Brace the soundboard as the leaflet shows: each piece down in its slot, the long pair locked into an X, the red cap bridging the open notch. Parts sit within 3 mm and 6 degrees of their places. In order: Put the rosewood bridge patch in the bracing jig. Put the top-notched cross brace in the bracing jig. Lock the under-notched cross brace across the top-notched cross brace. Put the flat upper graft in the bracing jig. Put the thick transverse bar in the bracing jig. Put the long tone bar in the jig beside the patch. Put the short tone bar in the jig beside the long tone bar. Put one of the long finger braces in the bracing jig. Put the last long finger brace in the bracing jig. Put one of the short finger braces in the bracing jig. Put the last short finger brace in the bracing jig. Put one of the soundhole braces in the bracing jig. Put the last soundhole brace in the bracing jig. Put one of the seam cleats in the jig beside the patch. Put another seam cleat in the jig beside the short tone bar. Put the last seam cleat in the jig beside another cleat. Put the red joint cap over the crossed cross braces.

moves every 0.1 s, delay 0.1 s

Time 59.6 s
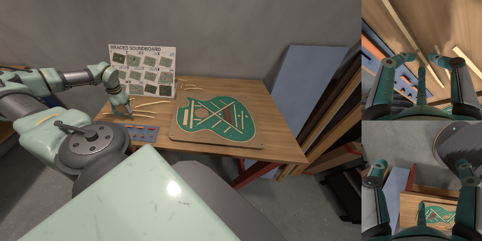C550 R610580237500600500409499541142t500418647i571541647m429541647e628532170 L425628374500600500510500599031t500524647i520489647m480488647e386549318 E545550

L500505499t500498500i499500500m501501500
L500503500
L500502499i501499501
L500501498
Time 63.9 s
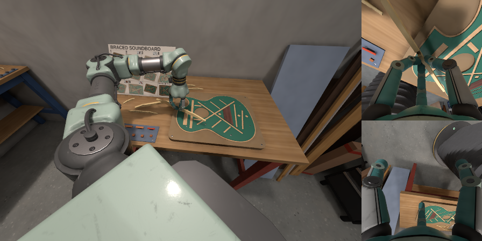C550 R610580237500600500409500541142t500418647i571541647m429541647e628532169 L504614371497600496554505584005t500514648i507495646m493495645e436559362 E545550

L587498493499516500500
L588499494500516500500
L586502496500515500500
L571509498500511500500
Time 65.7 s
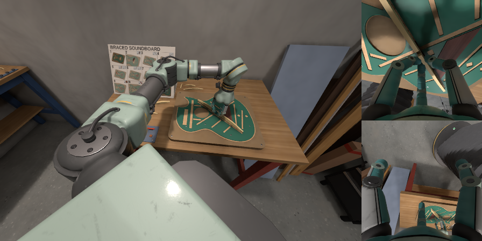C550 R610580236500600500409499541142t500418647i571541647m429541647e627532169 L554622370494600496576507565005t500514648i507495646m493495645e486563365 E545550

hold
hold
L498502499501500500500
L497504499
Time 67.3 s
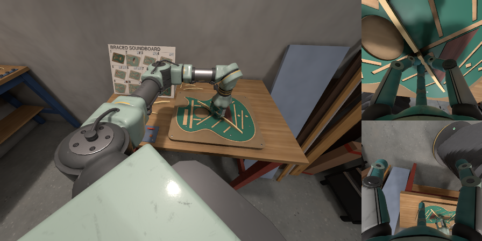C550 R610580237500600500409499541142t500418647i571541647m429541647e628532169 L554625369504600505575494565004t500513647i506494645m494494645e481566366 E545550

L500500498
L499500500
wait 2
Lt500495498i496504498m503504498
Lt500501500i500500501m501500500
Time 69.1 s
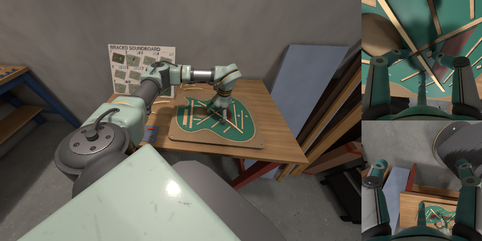C550 R610580237500600501409499541142t500418647i571541647m429541647e627532169 L554625369506600506575492565058t500532647i533481645m464480645e480567366 E545550

Li497501501m506503501
Li495502501m507503501
Li495502501m505502500
Li494502500
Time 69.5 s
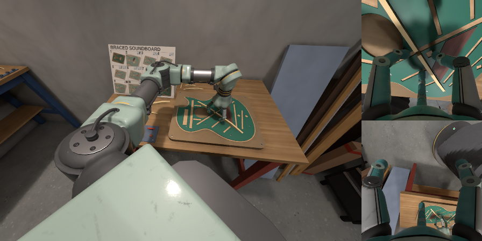C550 R610580237500600501409499541142t500418647i571541647m429541647e628532170 L554625369505600506575492565053t500532647i532482647m469483647e480567366 E545550

Lm504502499
Li493503500m505502499
L499501500i495501500m505502498
L499499499m505502498
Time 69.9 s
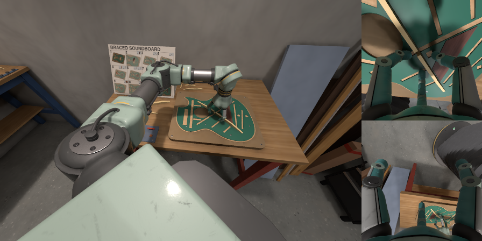C550 R610580237499600500409499541142t500418647i571541647m429541647e628532170 L554625369505600506575492565050t500532647i529484647m470483648e480567366 E545550

L499496499m506502498
L499490500i501500500
L499480501498500501500m506501499
L500468501495500505500i502500500m503501500
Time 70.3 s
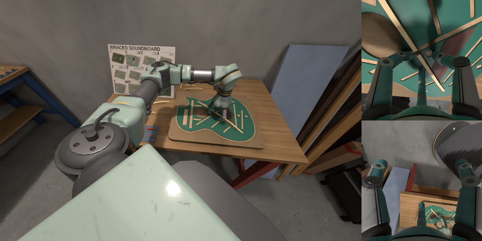C550 R610580237499600500409499541142t500418647i571541647m429541647e627532169 L554624369505600505575492565046t500532647i525485647m473485646e480566366 E545550

L501466501495500506500m498499501
L501475500
L500488500498500502500
hold
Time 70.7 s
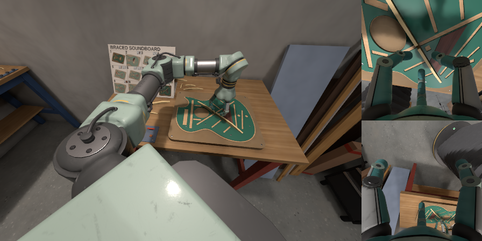C550 R610580237500600500409499541142t500418647i571541647m429541647e627532169 L554615369500600501576499565046t500532647i527485647m474484647e483559366 E545550

Lm499500500
hold
B501500499
B505501492
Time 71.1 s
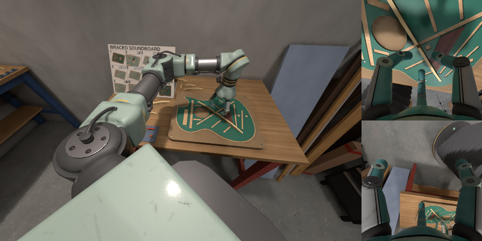C550 R610580236500600500409499541142t500418647i571541647m429541647e627532169 L554614369500600500576500566047t500532647i527485647m473484647e483559366 E545550

B513502479
B522502464
B530503451
B537503441
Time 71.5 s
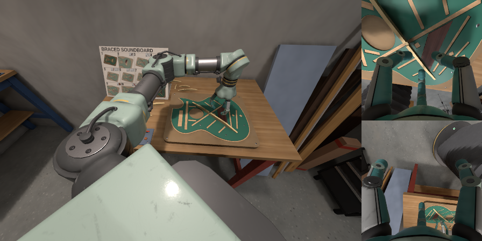C550 R611580237500600501409500541142t500418647i571541647m429541647e629532171 L555614370500600500576500565047t500532647i527485647m473484647e485559367 E545550

B542503433
B544503428
B544504427
B543503430
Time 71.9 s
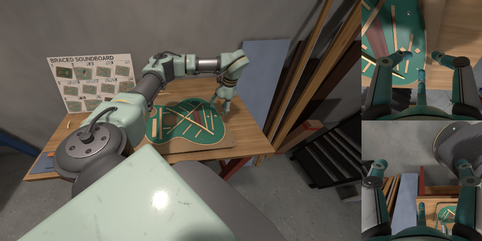C550 R610580237499600500409499541142t500418647i571541647m429541647e628532169 L555615369500600500576500566047t500532647i527485647m473484647e484559365 E545550

B539503437
B533503446
B526503458
B518502472
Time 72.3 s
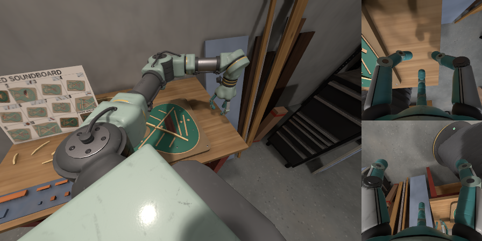C550 R609580236499600500409499541142t500418647i571541647m429541647e627532168 L554614369500600500576500566047t500532647i527485647m473484647e482559365 E545550

B508501487
hold
hold
hold
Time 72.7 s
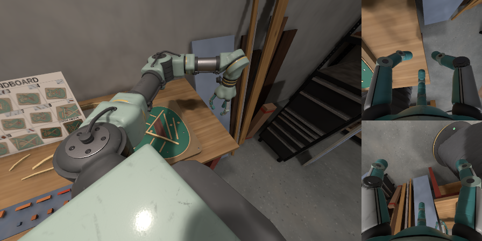C550 R609580236499600500409499541142t500418647i571541647m429541647e626532168 L554614369500600500575500566047t500532647i527485647m473484647e482559366 E545550

hold
hold
hold
hold
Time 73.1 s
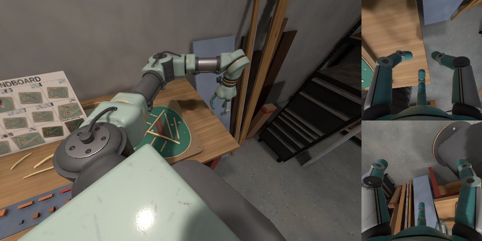C550 R610580237499600500409499541142t500418647i571541647m429541647e627532169 L555614369500600500576500566047t500532647i527485647m473484647e484559366 E545550

hold
L483497503501497501500t500494500i495503500m505503500
R499499500 L468496509502493501500
L450494514502489502500t500494500i495503500m505503500
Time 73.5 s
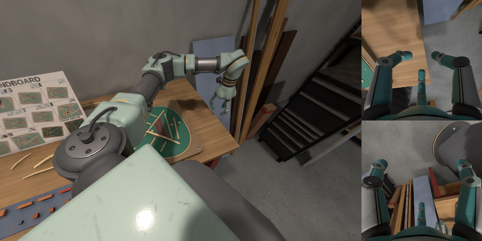C550 R610580236500600500409499541142t500418647i571541647m429541647e627532169 L553614369500600500575500566045t500531647i526485647m473485647e483559366 E545550

L438492516503487503500t500499499i498501499m501501499
L430494518503485504500t500495499i494503498m506503498
L426496518503485504500t500497500i498501500m503502500
L424498518503484505500t500497499i496502499m504502499
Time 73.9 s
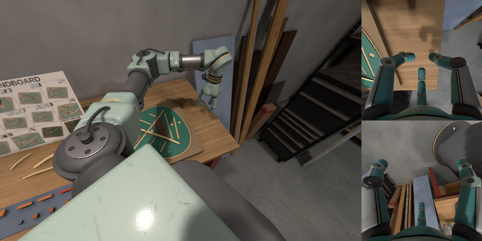C550 R610580237499600500409499541142t500418647i571541647m429541647e627532169 L535612375497600503565500576033t500525646i521488646m478488646e466557368 E545550

L423499519503484505500t500500501i501500501m500500501
L424500519503484505500
L425501520502484505500t500501501
L427500521502485505500
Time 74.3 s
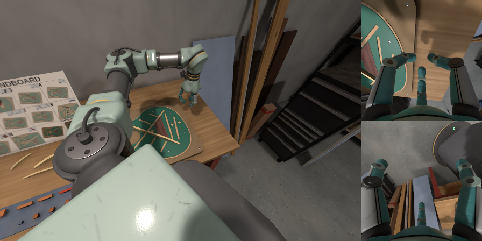C550 R610580237500600500409499541142t500418647i571541647m429541647e628532169 L510612382491599506550500587029t500523647i519489647m481489646e445556365 E545550

L429499522502485505500
L429497521502484506500
L429497519502484506500
L427498518502484506500
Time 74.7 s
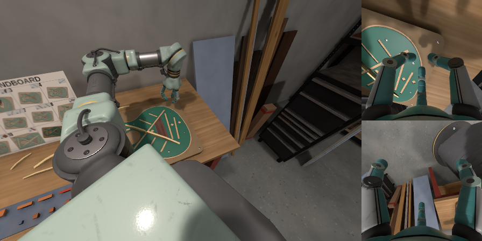C550 R610580237500600500409499541142t500418647i571541647m429541647e628532169 L486613389484599505534500594030t500523647i520489647m480489647e429555359 E545550

L425500518501484505500
L423500518501484505500
L422501519501485506500
L423502518501485506500
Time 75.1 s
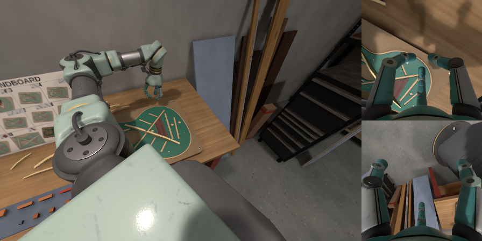C550 R610580237500600500409499541142t500418647i571541647m429541647e628532169 L461613396478597503515501599030t500523647i520489647m480489647e416554352 E545550

L424504517501485506500
L425504517500484506500
L424503517500484506500
L423502515500485505500
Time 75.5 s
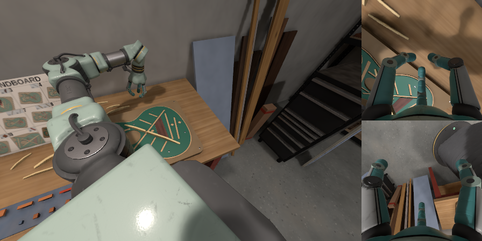C550 R610580237500600500409499541142t500418647i571541647m429541647e628532170 L435614402471596499498501600030t500523647i520489647m480489647e409554346 E545550

L423503510500488505500
L424504503500492503500
L425506498
L426507492
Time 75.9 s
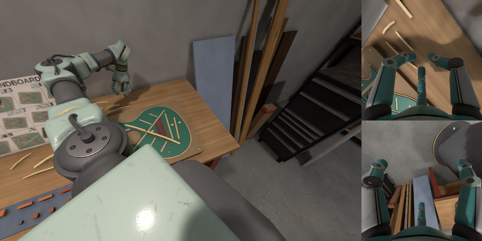C550 R610580237500600500409499541142t500418647i571541647m429541647e628532169 L409616406467594493482501598030t500523647i520489647m480489647e405554343 E545550

Re500499501 L428508489501500501500e483502482
L440507488
L456505490
L471503493
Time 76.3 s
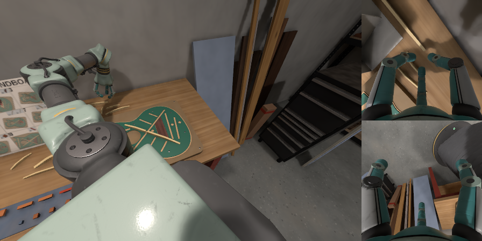C550 R610580237500600500409499541142t500418647i571541647m429541647e628532170 L385619403467594493481501598030t500523647i520489647m480489647e400554337 E545550

L482501495
L490500497
hold
hold
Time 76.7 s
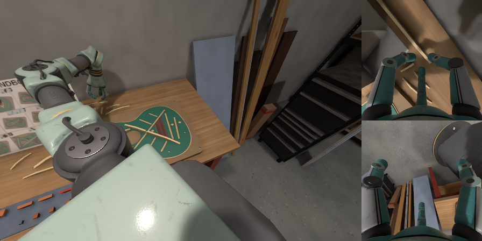C550 R611580237500600500409499541142t500418647i571541647m429541647e628532170 L377620402466594493481501598030t500523647i520489647m480489647e398554336 E545550

hold
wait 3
L502497498
hold
hold
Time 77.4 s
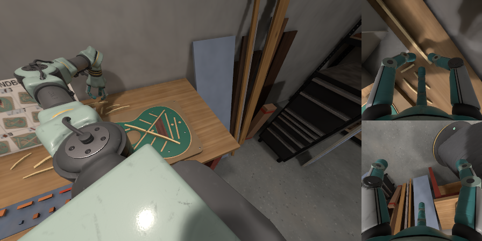C550 R610580237500600500409500541142t500418647i571541647m429541647e628532170 L377620402466594493482500598030t500523647i520489647m480489647e398554335 E545550

hold
L494509496501492499500t500497500i497501500m502502500
L489518494501484497500t500495498i495502498m504503498
L488522494501482497500t500497500i498501500m502501500
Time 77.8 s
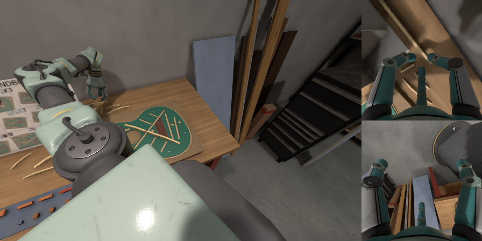C550 R610580237500600500409499541142t500418647i571541647m429541647e628532170 L377622401467594492477500597027t500522647i519489647m481489647e398554336 E545550

L490519495501486498500t500499500
L494513496501492499500
L497508497
L499504498
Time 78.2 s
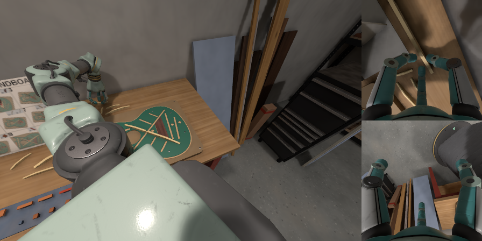C550 R611580237500600500409500541142t500418647i571541647m429541647e628532169 L374628400471595488463500593024t500520647i517490647m483490647e401556338 E545550

hold
L500501499
hold
hold
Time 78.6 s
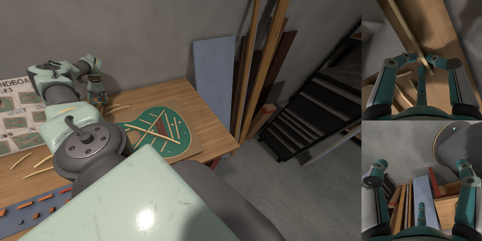C550 R611580237500600500409499541142t500418647i571541647m429541647e628532170 L374630400471595488462500593024t500520647i518490647m483490647e401556339 E545550

hold
Lt500496500i496502500m504502500
L499499499t500495500i495503500m504503500
L499500498t500495500i495503500m505503500
Lt500495500i495503500m505503500
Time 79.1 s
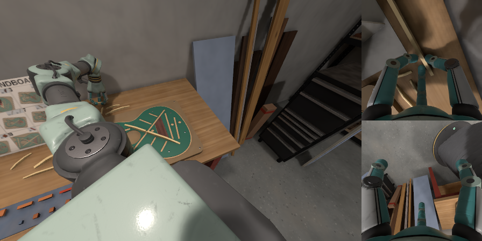C550 R610580237500600500409499541142t500418647i571541647m429541647e628532170 L373630400471595488462500593017t500516647i514492647m486492647e401556339 E545550

L503499499t500495500i495503500m505503500
L507498501t500500499i497502500m505503500
L516498504t500501499i500500499m505504499
L524498508m506504499
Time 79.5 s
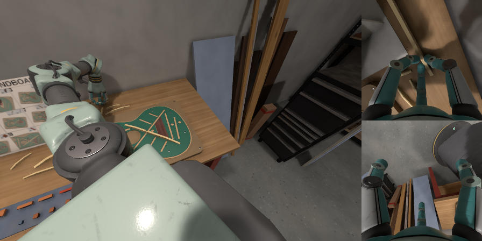C550 R610580237500600500409499541142t500418647i571541647m429541647e628532170 L375630400471595488462500593010t500515647i510493648m490493648e401556339 E545550

L534499511t500497499i497502499m502502499
L540500513t500493497i492505497m504504497
L545499514t500489495i489507494m507506494
L549497516t500489495i490507494m509507494
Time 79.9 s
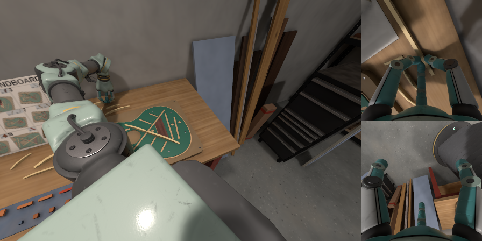C550 R611580237500600500409500541142t500418647i571541647m429541647e628532170 L386630404471595488462500593006t500515647i507495646m494495647e404556342 E545550

L549497516i493506495m508507494
L549499517
L549500516t500491496i494507496m508508494
L549500515
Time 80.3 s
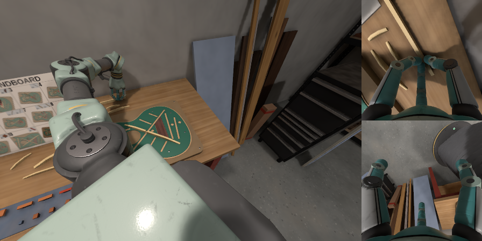C550 R610580237500600500409500541142t500418647i571541647m429541647e628532169 L402630410471595488462500593004t500514646i506495645m494495646e411557348 E545550

L548499515e531499522
L546498515
L543498515m506508495
L540498513
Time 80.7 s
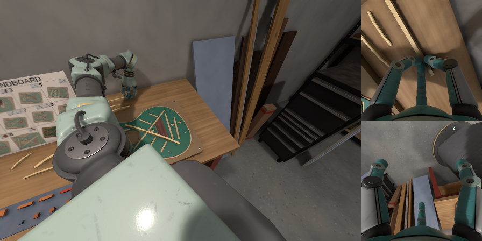C550 R610580237500600500409499541142t500418647i571541647m429541647e628532170 L418631416471595488462500593004t500514647i506495645m494495646e420557354 E545550

L534498511
L529498509
L521498506
L515498504i495508496m506509495
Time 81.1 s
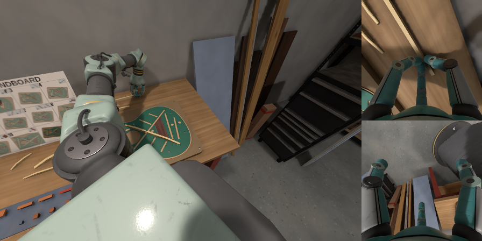C550 R610580237500600500409499541142t500418647i571541647m429541647e628532169 L429631420471595488462500593004t500514647i506496645m494496646e429558359 E545550

L508499502
hold
hold
hold
